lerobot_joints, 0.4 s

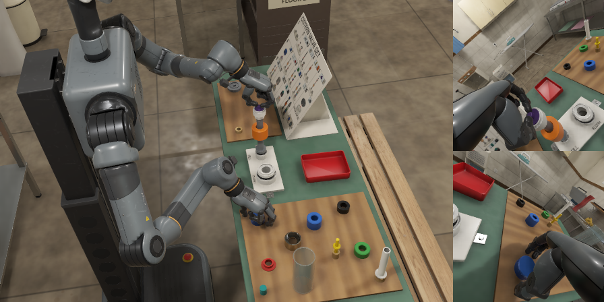R joints 3 43 -57 116 -13 -82 98, 417 -179 20, 0 0 -100, 86 -52 0, 63, tips 16 7 124, 27 86 125, 6 86 125, -13 40 67. L joints 17 37 -37 133 16 -90 46, 488 100 229, 1 0 -100, -98 19 -1, 1, tips 18 -32 107, 25 -54 108, 6 -45 63, -14 -43 56. Torso joints 778. Base. Camera 283 -1166 1310, 4 71 -70, 99 -14 -8
{"right_j1.pos": 2.6, "right_j2.pos": 43.1, "right_j3.pos": -57.1, "right_j4.pos": 115.7, "right_j5.pos": -12.9, "right_j6.pos": -82.5, "right_j7.pos": 97.5, "right_grip.pos": 65, "right_thumb_x.pos": 16.4, "right_thumb_y.pos": 7.0, "right_thumb_z.pos": 123.8, "right_index_x.pos": 27.1, "right_index_y.pos": 86.1, "right_index_z.pos": 125.0, "right_middle_x.pos": 5.6, "right_middle_y.pos": 86.3, "right_middle_z.pos": 124.7, "right_ring_x.pos": -13.1, "right_ring_y.pos": 40.2, "right_ring_z.pos": 66.7, "left_j1.pos": 17.3, "left_j2.pos": 37.0, "left_j3.pos": -37.3, "left_j4.pos": 132.9, "left_j5.pos": 16.0, "left_j6.pos": -89.6, "left_j7.pos": 45.9, "left_grip.pos": 1, "left_thumb_x.pos": 17.6, "left_thumb_y.pos": -32.0, "left_thumb_z.pos": 107.1, "left_index_x.pos": 24.6, "left_index_y.pos": -54.1, "left_index_z.pos": 108.3, "left_middle_x.pos": 5.6, "left_middle_y.pos": -45.0, "left_middle_z.pos": 63.3, "left_ring_x.pos": -13.6, "left_ring_y.pos": -42.9, "left_ring_z.pos": 55.9, "t1.pos": 777.7, "forward.pos": 0.0, "left.pos": 0.0, "turn_left.pos": 0.0}

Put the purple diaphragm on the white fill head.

{"right_j1.pos": 2.7, "right_j2.pos": 43.1, "right_j3.pos": -57.1, "right_j4.pos": 115.6, "right_j5.pos": -12.9, "right_j6.pos": -82.4, "right_j7.pos": 97.5, "right_grip.pos": 66, "right_thumb_x.pos": 16.6, "right_thumb_y.pos": 6.7, "right_thumb_z.pos": 123.8, "right_index_x.pos": 27.0, "right_index_y.pos": 86.3, "right_index_z.pos": 125.0, "right_middle_x.pos": 5.6, "right_middle_y.pos": 86.9, "right_middle_z.pos": 124.9, "right_ring_x.pos": -13.3, "right_ring_y.pos": 40.7, "right_ring_z.pos": 66.2, "left_j1.pos": 17.2, "left_j2.pos": 36.8, "left_j3.pos": -38.0, "left_j4.pos": 133.1, "left_j5.pos": 15.3, "left_j6.pos": -89.8, "left_j7.pos": 46.2, "left_grip.pos": 0, "left_thumb_x.pos": 19.7, "left_thumb_y.pos": -38.3, "left_thumb_z.pos": 105.1, "left_index_x.pos": 24.6, "left_index_y.pos": -48.3, "left_index_z.pos": 105.0, "left_middle_x.pos": 5.6, "left_middle_y.pos": -45.0, "left_middle_z.pos": 63.2, "left_ring_x.pos": -13.5, "left_ring_y.pos": -42.9, "left_ring_z.pos": 55.8, "t1.pos": 777.5, "forward.pos": 0.0, "left.pos": 0.0, "turn_left.pos": 0.0}
